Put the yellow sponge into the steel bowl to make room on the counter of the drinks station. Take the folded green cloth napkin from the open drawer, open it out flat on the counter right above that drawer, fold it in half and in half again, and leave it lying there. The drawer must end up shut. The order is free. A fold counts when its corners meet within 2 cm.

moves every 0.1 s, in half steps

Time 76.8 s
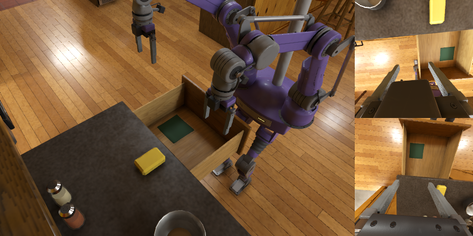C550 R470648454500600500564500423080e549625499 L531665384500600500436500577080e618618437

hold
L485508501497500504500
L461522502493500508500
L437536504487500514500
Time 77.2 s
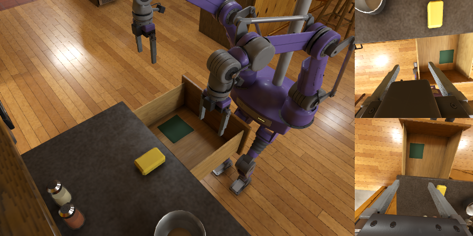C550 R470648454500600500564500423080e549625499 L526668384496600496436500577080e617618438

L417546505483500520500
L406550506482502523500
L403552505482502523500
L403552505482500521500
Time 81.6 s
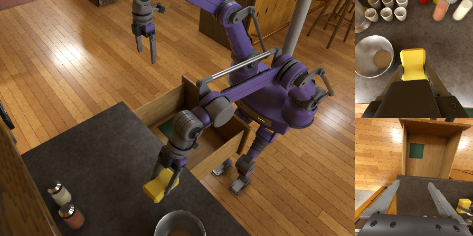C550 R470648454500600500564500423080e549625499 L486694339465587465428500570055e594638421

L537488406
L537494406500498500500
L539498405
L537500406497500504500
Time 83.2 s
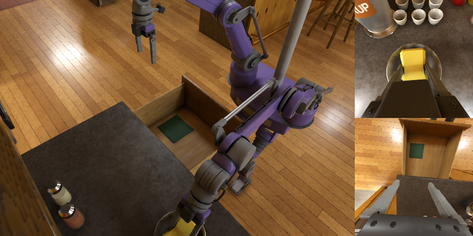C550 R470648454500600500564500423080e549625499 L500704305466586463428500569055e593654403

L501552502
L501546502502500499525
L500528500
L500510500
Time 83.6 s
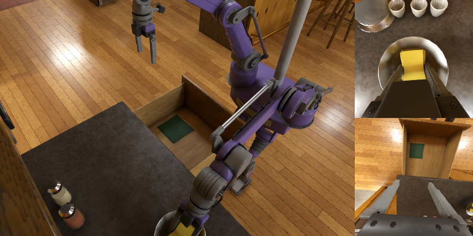C550 R470648454500600500564500423080e549625499 L500712305466587464427500569064e593654403

hold
hold
hold
hold
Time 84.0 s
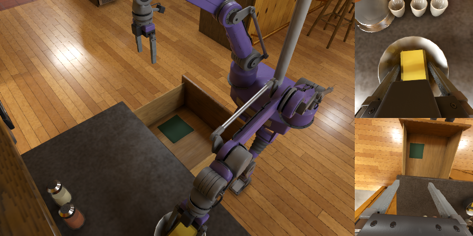C550 R470648454500600500564500423080e549625499 L500712305466587464427500569080e593654403

hold
R508514503500492500500 L500472500
R516530505500484500493 L500444500498500501500
R524544508500478500500 L502426504497502504500
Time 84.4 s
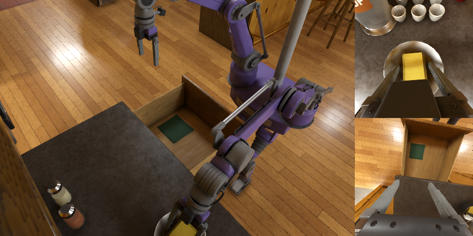C550 R472652454500600500570500429080e553622502 L500704305466587464428500569080e593654403

R531554511500472500489 L503422514497502504500
R533562512500468500500 L504434543
R533564512500468500495 L508452575501500497493
R534564514500466500500 L516470595503508494500
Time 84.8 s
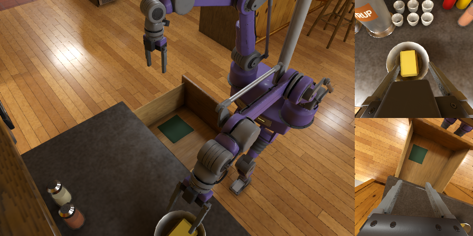C550 R479666457500600500585500447064e566616508 L502691317465587464429500570080e597643410

R533564512500466500496 L529484602504518491478
R535566511500466500500 L540492603509530486500
R535566511500466500495 L548496601510538481464
R535564511500466500500 L552498599513544477500
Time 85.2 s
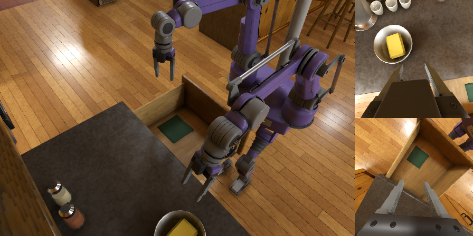C550 R487680459500600500596500471055e575613513 L511690339469592477447503585053e607628422

R532564510502466499495 L551500602513544477468
R532566510502468499500 L550502600513544477500
R535566511500468500496 L548508601513544477491
R535564511500466500500 L546514600511538487500
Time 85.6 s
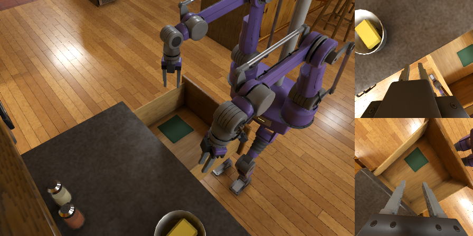C550 R494695461500600500600500496046e580612516 L522691361479597494477501597023e614621430

R533564512500466500495 L541522600510530497500
R533564512500466500500 L536530599510522506500
R535566511500466500495 L529536595510516511500
R535566511500466500500 L527540594509514513500
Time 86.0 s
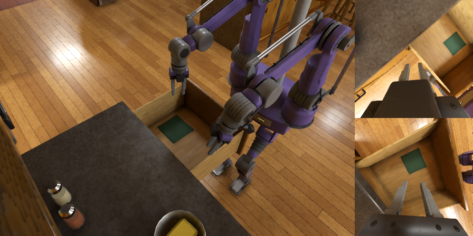C550 R502709464499600500598501521036e583612518 L530698382473596504493494600023e626615440

R533566512501468497495 L527542594508514516500
R532564510501466497500 L526544593508514516500
R532566510500464500495 L524546594509514513500
R530568509500464500500 L520552591509516513500
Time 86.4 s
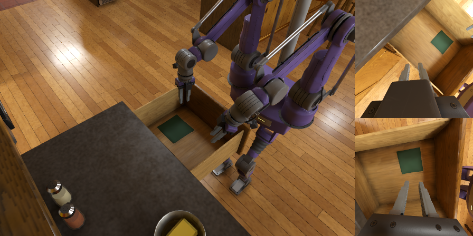C550 R509724466500600500589500546026e582612518 L536708402463592513505488599023e637612449

R525568509500466500497 L518558586509516513500
R523570509500468500500 L512568579506512508500
R522572507500470500500 L504576572
R518572504500476500500 L497584563500504496500
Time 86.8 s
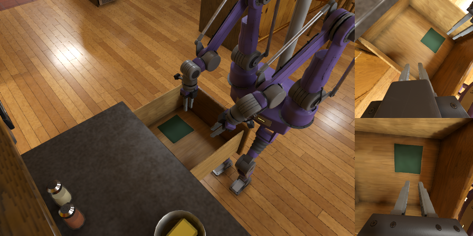C550 R514739468500600500575500566023e576613514 L538723419460590518512486598023e638612450

R513572504500482500500 L491590552497502490500
R508572503500486500500 L486594546494500489500
R505574502500486500500 L484596542494500489500
R503574501502484499500 L483596541496500488500
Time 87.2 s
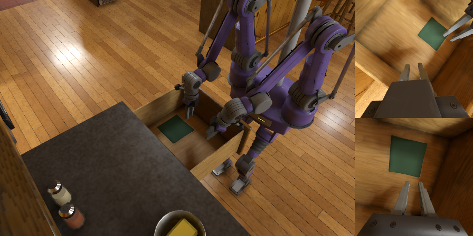C550 R516756468499600500567501574023e565617505 L535744429467593515512488599023e623615443

R500574500502484499500 L482596539496500488500
R500570500499486498500 L482594539496500488500
R500564500499486498500 L485590537496500488500
R500550500500488500500 L489574531495500491500
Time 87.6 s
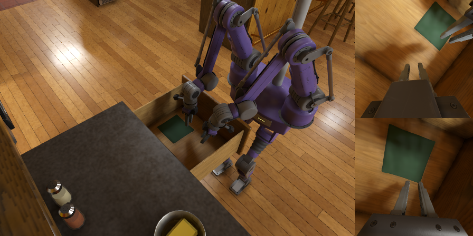C550 R516770468500600500559500581023e551626494 L531764438474596512511491599023e601625439

R500534500500492500500 L491554523496500493500
R500516500 L496528513
R500506500
L500500500
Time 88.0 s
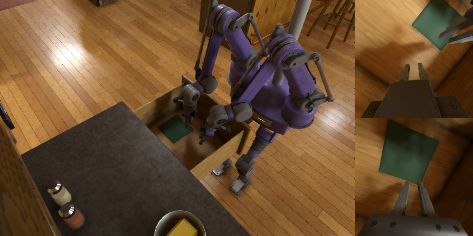C550 R516774468500600500557500582023e546630491 L531769440476597511511492599023e594630440

hold
hold
L500500500
R500500500500494500500
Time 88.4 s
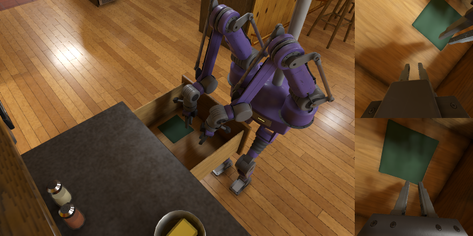C550 R516774468500600500556500583023e546630491 L531769440476597511511492599023e594630439

R501504502501482497500
R502506504500472496500
R500508504500466496500
R500508504500464496500
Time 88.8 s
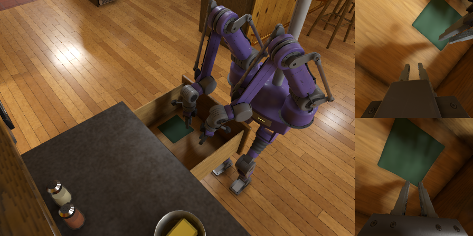C550 R516775469503600500537499593023e545631491 L530769440476597511511492599023e594630439

R502508504499464494500
R501508502501464493500
R500508504502464495500
R500508504500464496500
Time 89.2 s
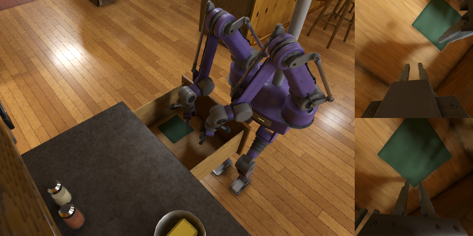C550 R516777470507600502511497599023e543633490 L530769440476597511511492599023e594630439

R502508504499464494500
R502508504499464494500
R500508504500464496500
R500510504500466496500
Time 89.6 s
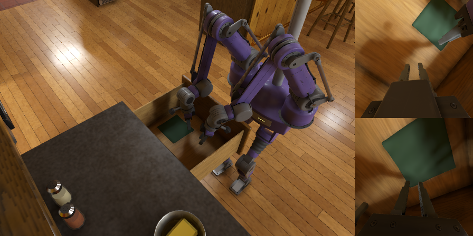C550 R516779471510599504483498599023e541635489 L530769440476597511511492599023e594630439

R499510503501466493500
R499508503501464493500
R499506503500464496500
R501512502500474496500
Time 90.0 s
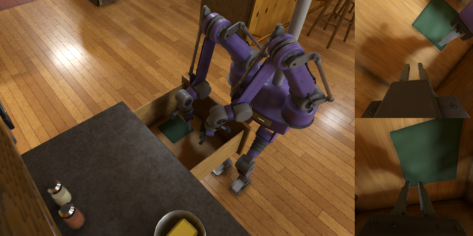C550 R516781471513599507458499591023e539637488 L530769440476597511511492599023e594630439

R501522502499486498500
R501522502500494500500
hold
R500502500
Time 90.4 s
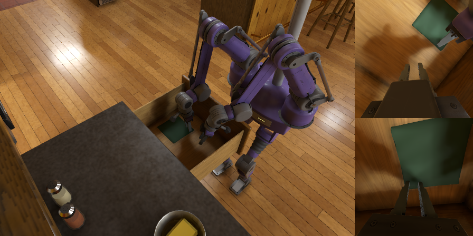C550 R516784472514599508454499589023e536640486 L530769440476597511511492599023e594630439

hold
hold
R500502500
R500504500
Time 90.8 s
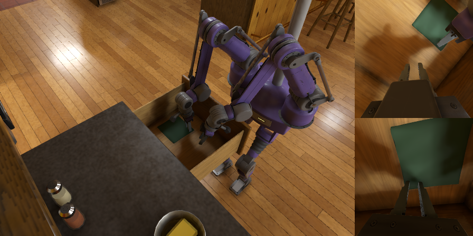C550 R516784472514599508455499589023e536640486 L531769440476597511511492599023e594630439

R500506500
hold
hold
hold
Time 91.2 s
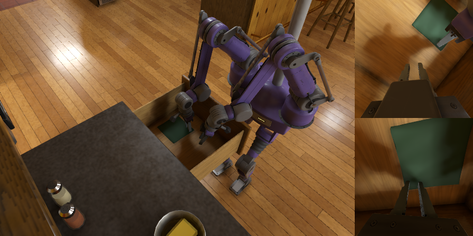C550 R516784472514599507455500589023e536640486 L531769440476597511511492599023e594630439

R500504500500500500493
R503504501
R503504501500500500490
R501504502500500500494
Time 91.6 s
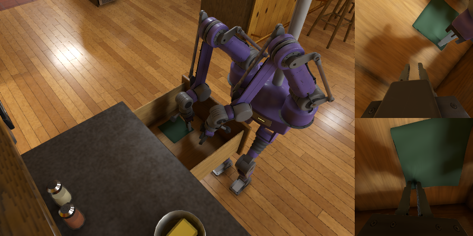C550 R517784472514599507455500589011e536640486 L531769440476597511511492599023e594630439

R501504502502500499493
R502504504502500499496
R504504503500500500495
hold
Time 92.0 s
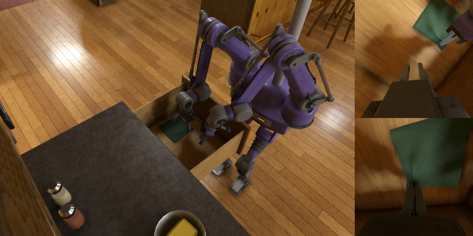C550 R517784472514599507455500589001e536640486 L531769440476597511511492599023e594630439

hold
R501504502
hold
hold
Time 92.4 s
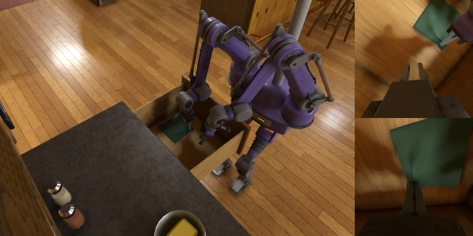C550 R517784472514599507455500589001e536640486 L531769440476597511511492599023e594630439

hold
hold
R492480502
R482458500
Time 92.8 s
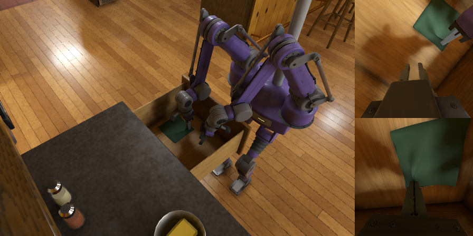C550 R516781472514599507455500589001e537639487 L530769440476597511511492599023e594630439

R471450501498506501500
R467452501496514500500
R467464501491528500500
R468476499486542498500
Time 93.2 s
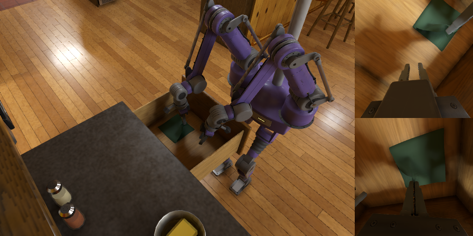C550 R509772472515599500469505595001e542632494 L531769440476597511511492599023e594630439

R468482499484548499500
R468486499484548499500 L500502504
R468486499482548500500 L500510525498500492500
R466486500481548499500 L497518551495498487500
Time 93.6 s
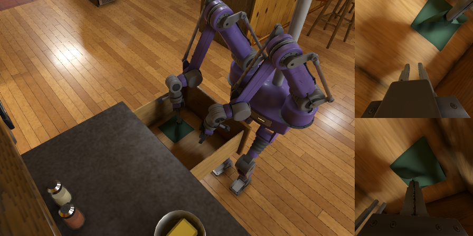C550 R502769472512598482505517598001e541630500 L530771444480597510510492599023e593631440

R464486501483548498500 L485524575493498481500
R464486501484548499500 L471526587492498480500
R465486498484548499500 L453524588492498480500
R466486500484546499500 L445520581493500481500
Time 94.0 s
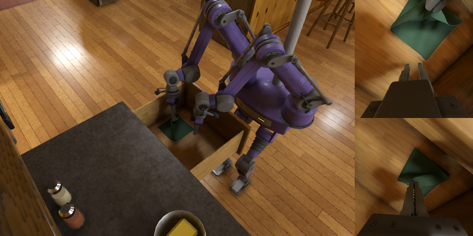C550 R494766472504594467539529587001e541629504 L523776462494600503508497600023e584637450

R469488501484540499500 L450514564493500486500
R477490499487534500500 L463510546495500491500
R488494499493520499500 L480506526
hold
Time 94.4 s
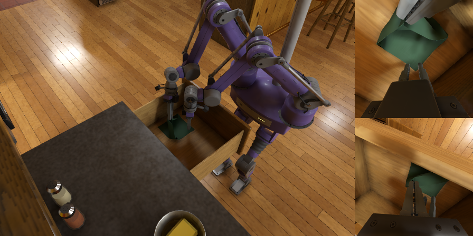C550 R490764472497591460556535575001e540628506 L516778470500600500508500600023e578643457

R500500500 L500500500500500500500
hold
hold
hold
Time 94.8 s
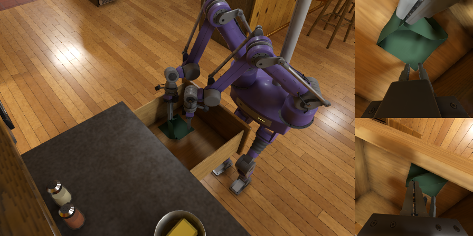C550 R490764472497592460556535575001e540628506 L516778470500600500508500600023e578643457

L499514498
L497530499
L498534501501498497500
L498528501
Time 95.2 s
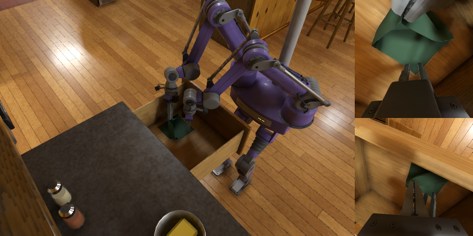C550 R490764472497592460556535575001e540628506 L516783470501600500507500600023e575647457

L500516500500500500500
R500500500
hold
hold
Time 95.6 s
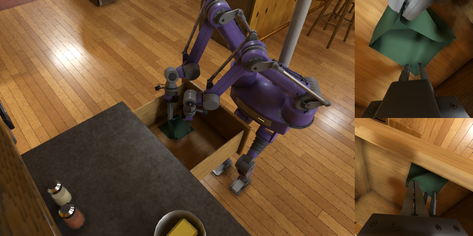C550 R490764472497592460556535576001e540628506 L516785470500600500507500600023e574649457

L500502500
L500504500
L500504500
L500506500
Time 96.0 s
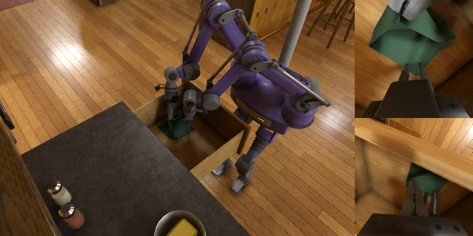C550 R490764472497592460556535576001e540628506 L516785470500600500507500600023e574649457

L500504500500500500494
L498504501
L498504501500500500490
L498504501
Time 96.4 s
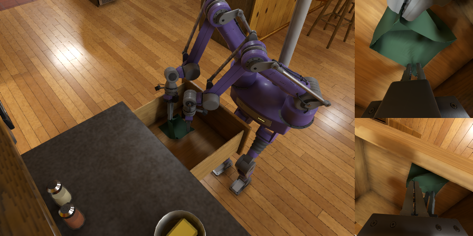C550 R490764472497592460556535576001e540628506 L516785470500600500507500600013e574649458

L497504499500500500494
L496504500
L496504500500500500495
hold
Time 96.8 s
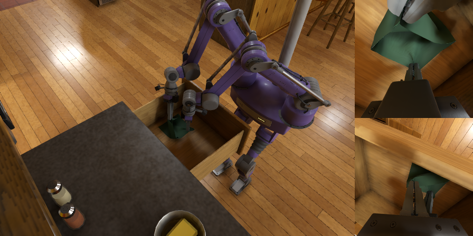C550 R490764472497592460556535576001e540628506 L515785470501600500507500600002e574649458

L496504500
hold
hold
hold
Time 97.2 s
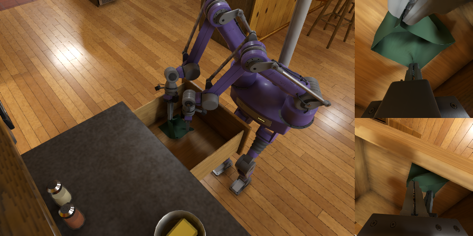C550 R490764472497592460556535576001e540628506 L515785470501600500507500600002e574649458

hold
R500490500507512492500 L503494496
R500480500514524484500 L504484491
R499472498520534478500 L507474487500498500500
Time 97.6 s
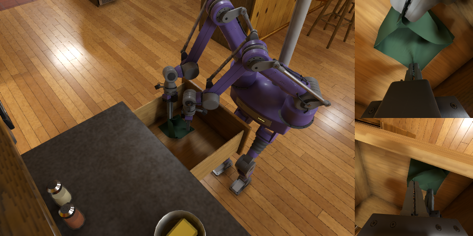C550 R490761472500594466567525570001e543627506 L516782469500600500507500600002e575648457

R500468500524538476500 L509466486
R500468500525540474500 L509464486500498500500
R500468500524542472500 L509466486501498502500
R500466500525542474500 L509466486
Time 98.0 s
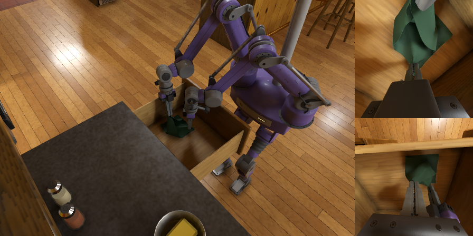C550 R490754472512598482587498548001e548624505 L518775466500600500506500600002e580642455

R500468500523540475500 L507466487500498500500
R500472500519534476500 L505470488
R500480500516526483500 L504478491
R499490498509514491500 L503488494
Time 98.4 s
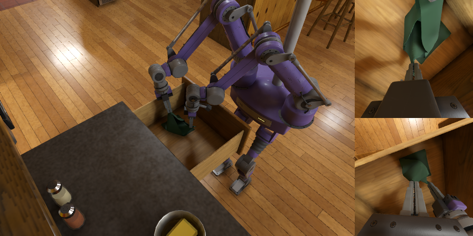C550 R490749472523597491594480526001e547624504 L519769464500600500505500600002e584637453

hold
R500500500
hold
hold
